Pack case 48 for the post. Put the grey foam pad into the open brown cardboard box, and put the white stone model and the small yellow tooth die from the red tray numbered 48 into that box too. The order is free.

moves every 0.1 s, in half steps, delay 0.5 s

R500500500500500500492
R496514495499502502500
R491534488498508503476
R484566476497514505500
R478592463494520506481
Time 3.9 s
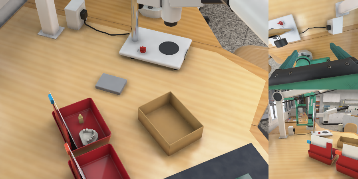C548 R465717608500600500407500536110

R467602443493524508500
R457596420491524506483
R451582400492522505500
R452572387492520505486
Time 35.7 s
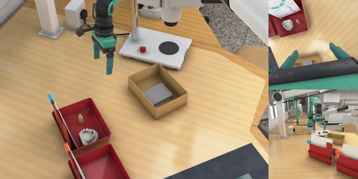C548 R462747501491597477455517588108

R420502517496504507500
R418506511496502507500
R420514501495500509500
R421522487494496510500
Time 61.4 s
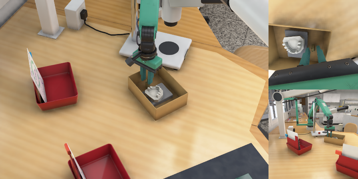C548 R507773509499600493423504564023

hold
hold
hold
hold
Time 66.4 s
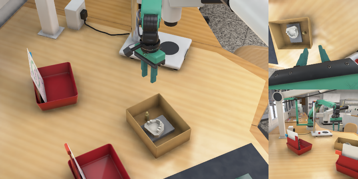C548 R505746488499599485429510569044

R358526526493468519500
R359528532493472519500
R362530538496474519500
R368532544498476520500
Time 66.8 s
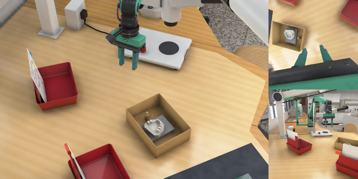C548 R484741493495597477412506546044

R375534548498476520500
R381542549498476520500
R384550552499476521500
R388558558501474522500
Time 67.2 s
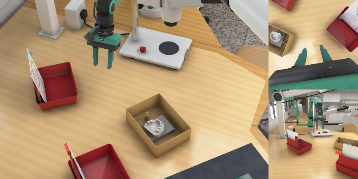C548 R460745498489595472404497529044

R390560566502472524500
R395560581505468526500
R400552591507466527500
R410544602512464526500
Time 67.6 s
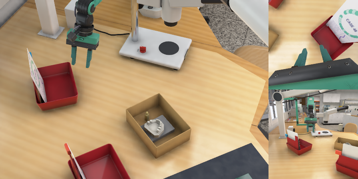C548 R439751505482593469402486515044

R424536606513466524500
R442538591515472518500
R460538567512478512500
R477528538509488505500
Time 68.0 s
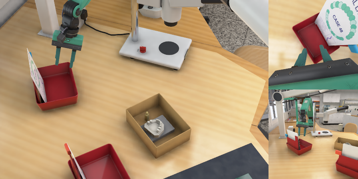C548 R421762517475591467404473498044

hold
hold
hold
hold
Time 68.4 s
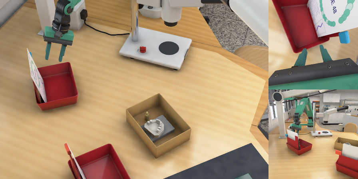C548 R409768533469589468410461478044

R497500501
R495506497
R491516492
R484530483
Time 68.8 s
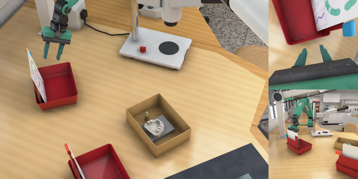C548 R407771536469590469412461474044

R479542478
R475546476
R477542479
R485530479
R497516475
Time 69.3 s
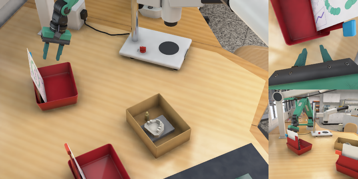C548 R406772536469590469412461474044

R502506466499494502500
R501500456500488504500
R499498443501480510500
R501498428502472513500
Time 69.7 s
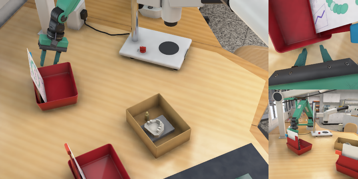C548 R403780532469590470412461474044

R506496417501470514500
R513498410499470513500
R524496407496472514500
R533496408494476513500
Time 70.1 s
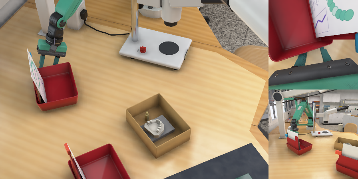C548 R402781526469590468413460471044

R541496410492480509500
R548498412490486508500
R552494419487496502513
R549490427483508494500
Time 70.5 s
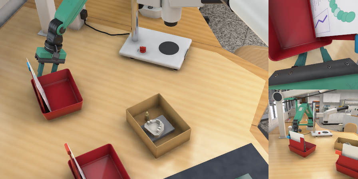C548 R403781512468587463423453456044

R535486442478526487525
R520486463472544476500
R509490482472556469514
R502492492471562463500
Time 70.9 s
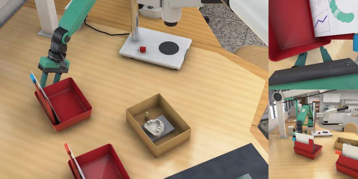C548 R410780497468584456431447450044

R501496498472562462514
R502498504470564461500
R506502506470562461514
R509504508469560462500
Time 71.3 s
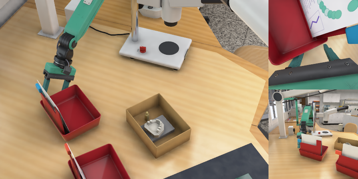C548 R415778488467580450420449470079

R515510507472556465500
R520512505474550466500
R522512502478542470500
R524510498482534475500
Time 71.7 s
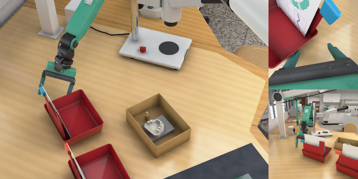C548 R416777488466579449406466510105

R523508497485526482500
R521506496489518487500
R515504498492512490500
hold
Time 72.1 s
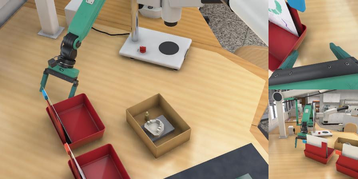C548 R418779489466578447410490543109

hold
hold
hold
R501490510500500500500
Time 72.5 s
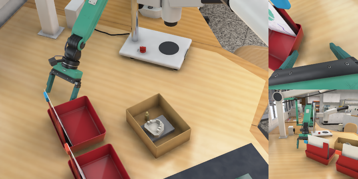C548 R421780489466577445418504556109

R499478525500502500500
R495462544501504498500
R492456563504506498500
R486462585508510495500
R480474602511512493500
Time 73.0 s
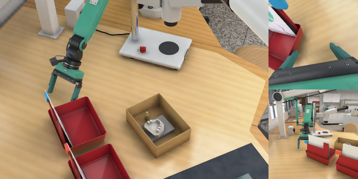C548 R422780489466577445419506558109

R480488610512514491500
R483496605513512489500
R489500587512510491500
R490502566510508492500
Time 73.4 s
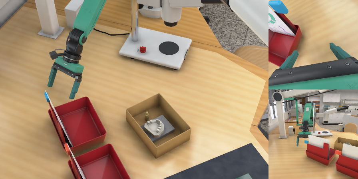C548 R422774497465577447420506560109

R495502539
hold
R499500506
hold
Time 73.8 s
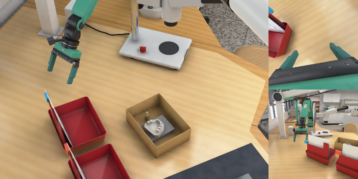C548 R419772514466582455425505566109

hold
hold
hold
R500500500500500500500
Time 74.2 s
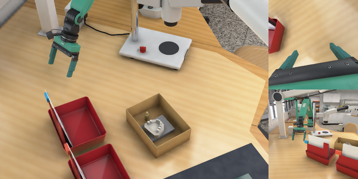C548 R418772521467585459427505568109

hold
hold
hold
hold
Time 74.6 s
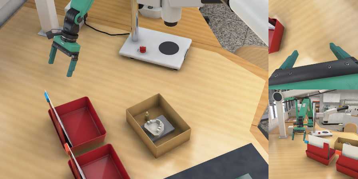C548 R418772521467585459427505569109

hold
hold
hold
hold
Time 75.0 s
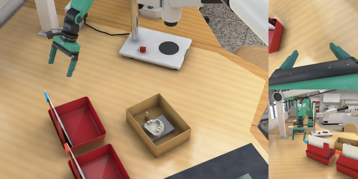C548 R418772521467585459427505569109

done
